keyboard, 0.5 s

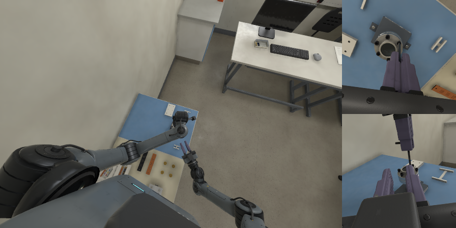R 88 832 68, -41 0 91, 91 0 41, 24. L 59 821 193, 1 100 0, 3 0 -100, 4. Base. Camera 1013, 0 94 33, 100 0 0

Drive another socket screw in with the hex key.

L> f7 q7 x4
